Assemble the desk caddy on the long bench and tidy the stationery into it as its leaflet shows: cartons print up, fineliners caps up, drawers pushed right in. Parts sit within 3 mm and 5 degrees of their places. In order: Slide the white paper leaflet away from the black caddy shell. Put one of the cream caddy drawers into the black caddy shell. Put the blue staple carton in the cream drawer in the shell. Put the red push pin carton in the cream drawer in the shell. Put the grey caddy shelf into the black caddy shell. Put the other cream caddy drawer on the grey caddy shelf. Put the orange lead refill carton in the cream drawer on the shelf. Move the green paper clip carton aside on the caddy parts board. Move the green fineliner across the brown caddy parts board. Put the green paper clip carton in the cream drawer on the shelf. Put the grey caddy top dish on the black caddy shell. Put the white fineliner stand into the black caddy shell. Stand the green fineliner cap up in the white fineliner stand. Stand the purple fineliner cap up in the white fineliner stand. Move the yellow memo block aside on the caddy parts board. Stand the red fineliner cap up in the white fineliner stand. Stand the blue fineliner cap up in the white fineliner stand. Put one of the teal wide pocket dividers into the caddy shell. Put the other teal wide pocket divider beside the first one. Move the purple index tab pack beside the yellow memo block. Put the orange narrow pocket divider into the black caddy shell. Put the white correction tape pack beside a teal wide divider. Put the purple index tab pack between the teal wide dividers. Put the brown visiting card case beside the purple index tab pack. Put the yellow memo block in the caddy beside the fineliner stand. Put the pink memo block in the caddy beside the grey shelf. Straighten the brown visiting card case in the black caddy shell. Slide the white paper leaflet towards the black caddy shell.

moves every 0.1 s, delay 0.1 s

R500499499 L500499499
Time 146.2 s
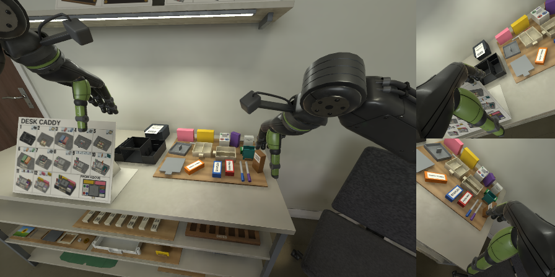C529 R539558328500600500502500600096t515488623i521606624m504606625r487607622l472604602e607541288 L432534339500600500498500400096t515512623i521394624m504394625r487393622l472396602e390543287 E501529

R500497499 L501497499
R501493499e500494500 L501493499e500494500
R501487499e501488500 L500487499e499488500
R501482499e501482500 L500481498e499482500
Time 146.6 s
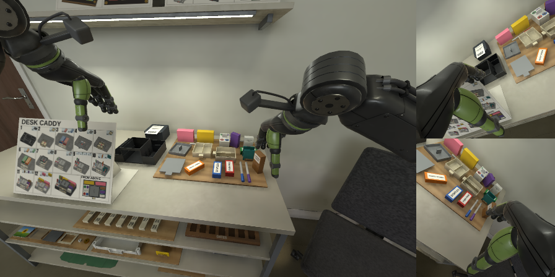C529 R539557328500600500502500600096t515488623i521606624m504606625r487607622l472604602e607542288 L432534339500600500498500400096t515512623i521394624m504394625r487393622l472396602e391544287 E501529

R500477499e500478500 L500477498e500478500
R500473499e499476500 L501472499e502475501
R500472498e499476500 L501472499e503475501
R501477498e500480500 L501477499e501479500
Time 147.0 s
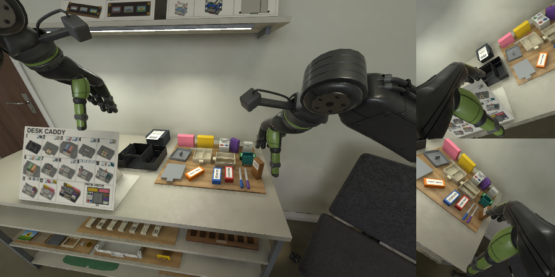C529 R539556328500600500502500600096t515488623i521606624m504606625r487607622l472604602e607542288 L432533339500600500498500400096t515512623i521394624m504394625r487393622l472396602e391543287 E501529

R501480499e500482500 L500480499e500481500
R501481499e500482500 L500481499e500482500
R500482499e500482500 L501481499e500483500
R500482499e500483500 L501481498e500483501
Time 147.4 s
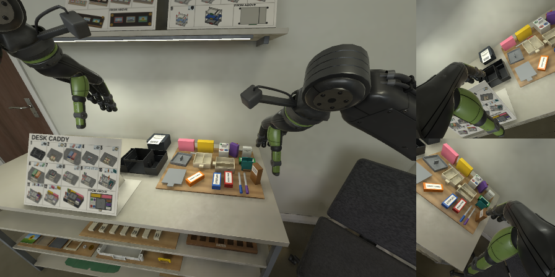C529 R539556327500600500502500600096t515488623i521606624m504606625r487607622l472604602e606540288 L432532339500600500498500400096t515512623i521394624m504394625r487393622l472396602e391541287 E501529

R501480499e500482500 L501480498e500482501
R501479499e500480500 L500479499e500480500
R500479499e500480500 L500479499e500480500
R500481498e500482500 L500480498e500482500
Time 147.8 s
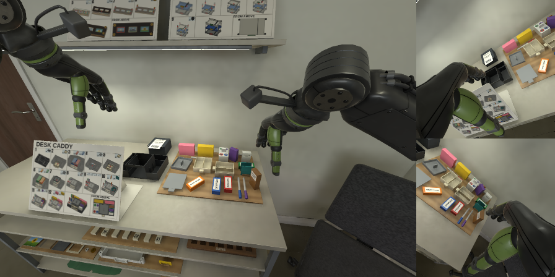C529 R539556327500600500502500600096t515488623i521606624m504606625r487607622l472604602e606541288 L432532339500600500498500400096t515512623i521394624m504394625r487393622l472396602e391543287 E501529

R500482498e500483500 L501481498e500483501
R501482499e500483500 L501482499e500483500
R501482499e500483500 L501482499e500483500
R501483499e500484501 L500483499e500484500
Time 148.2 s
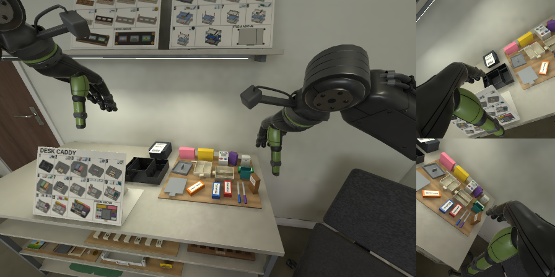C529 R539556327500600500502500600096t515488623i521606624m504606625r487607622l472604602e606541287 L432532339500600500498500400096t515512623i521394624m504394625r487393622l472396602e391542287 E501529

R500484498e501484501 L501484498e499484500
R500489498e501487500 L501488498e497487499
R501495499
R501498499
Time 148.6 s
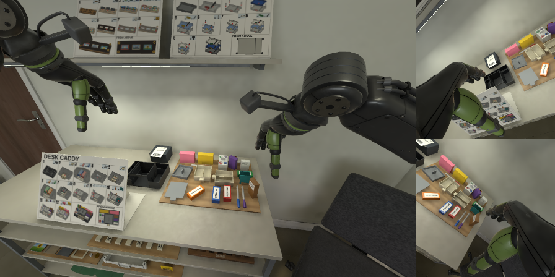C529 R539558327500600500502500600096t515488623i521606624m504606625r487607622l472604602e607542287 L432534339500600500498500400096t515512623i521394624m504394625r487393622l472396602e390543286 E501529

hold
hold
hold
L500498499
B503504501
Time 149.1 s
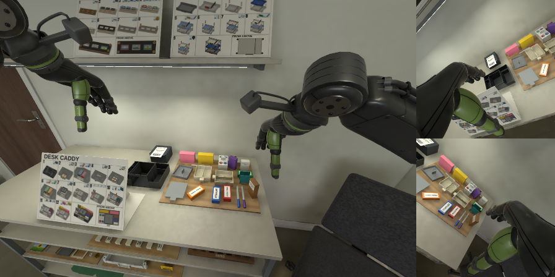C529 R539558327500600500502500600096t515488623i521606624m504606625r487607622l472604602e607541287 L432534339500600500498500400096t515512623i521394624m504394625r487393622l472396602e390543286 E501529

B507513504
B513523507
B518531510
B523539512
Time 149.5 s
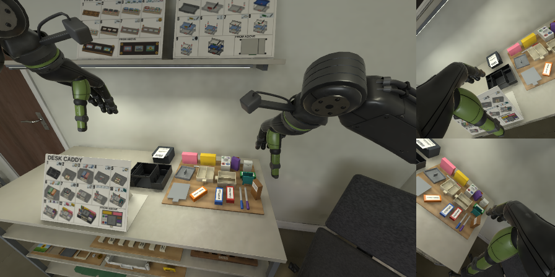C529 R538558328500600500502500600096t515488623i521606624m504606625r487607622l472604602e602541291 L431534339499600500498500400096t515512623i521394624m504394625r487393622l472396602e386543288 E501529

B526547514
B529552515
B531554516
B532556517
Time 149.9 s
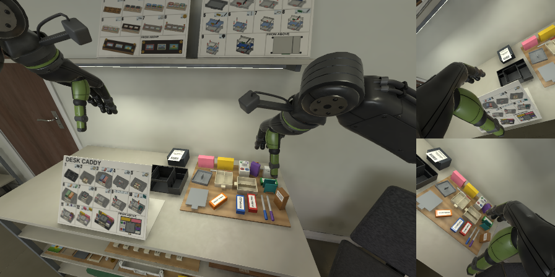C529 R539558328500600500502500600096t515488623i521606624m504606625r487607622l472604602e606541288 L431534339500600500498500400096t515512623i521394624m504394625r487393622l472396602e390543286 E501529

B532556517
B531556517
B529552516
B526547514
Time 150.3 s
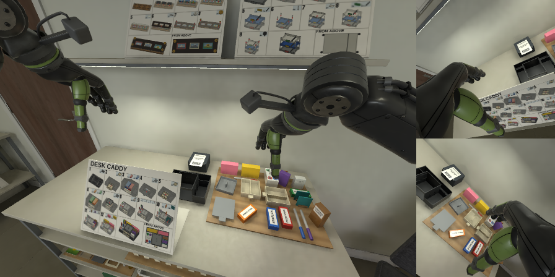C529 R539558327500600500502500600096t515488623i521606624m504606625r487607622l472604602e604541289 L432534338500600500498500400096t515512623i521394624m504394625r487393622l472396602e387543287 E501529

B523541512
B519533510
B514524508
B509515505
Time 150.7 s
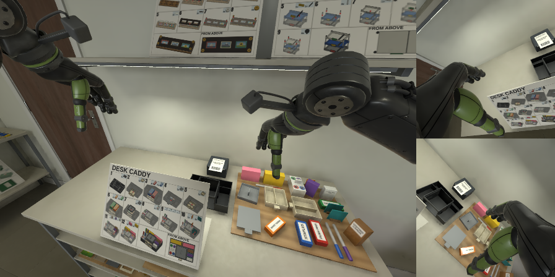C529 R540557327501600500502500600096t515488623i521606624m504606625r487607622l472604602e609541286 L432534338500600500498500400096t515512623i521394624m504394625r487393622l472396602e392542286 E501529

B504506502
hold
hold
hold
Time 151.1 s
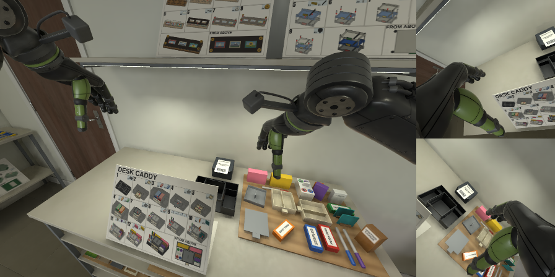C529 R540557327500600500502500600096t515488623i521606624m504606625r487607622l472604602e608541286 L433534338500600500498500400096t515512623i521394624m504394625r487393622l472396602e391542286 E501529

hold
hold
hold
hold
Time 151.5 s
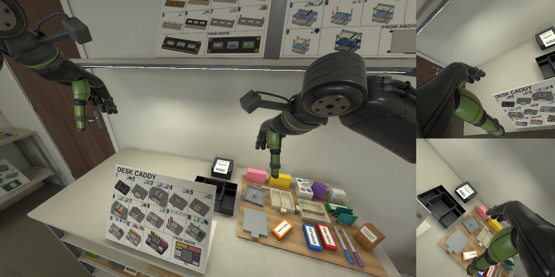C529 R539557327500600500502500600096t515488623i521606624m504606625r487607622l472604602e607541287 L432534339500600500498500400096t515512623i521394624m504394625r487393622l472396602e390543286 E501529

hold
E499502
E492518
E481545
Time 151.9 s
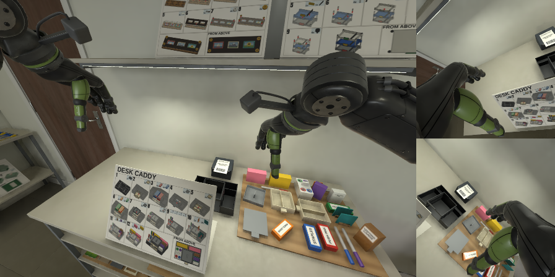C529 R539557327500600500502500600096t515488623i521606624m504606625r487607622l472604602e607541288 L432534339500600500498500400096t515512623i521394624m504394625r487393622l472396602e390543286 E501529

E471569
E469577
E475562
L501499499
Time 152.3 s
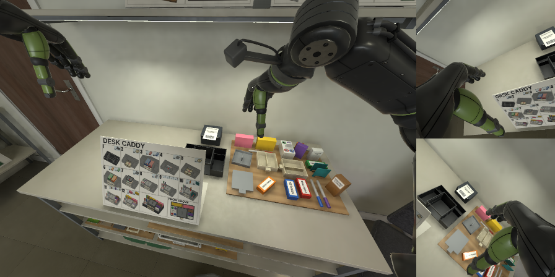C543 R529552333500600500492500600096t515488623i521606624m504606625r487607622l472604602e600536300 L421529333500600500508500400096t515512623i521394624m504394625r487393622l472396602e385537277 E495543

hold
hold
hold
hold
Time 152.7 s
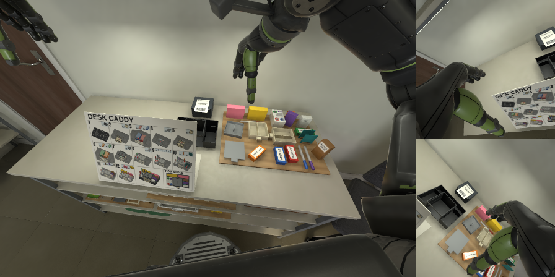C550 R523549335500600500487500599096t515488623i521606624m504606625r487607622l472604602e596533306 L416526331500600500513500401096t515512623i521394624m504394625r487393622l472396602e383535272 E492550

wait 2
R491494500497498505500t500511501i500489501m500488500r500488500l500491504e498496500
R481489501493497511500e497493500
R474488501490496517500t500512501i500487500m500488500r500489500e495500503
R471490500488496521500t500512500i500489500m500488500r500489500l501493503e495510506
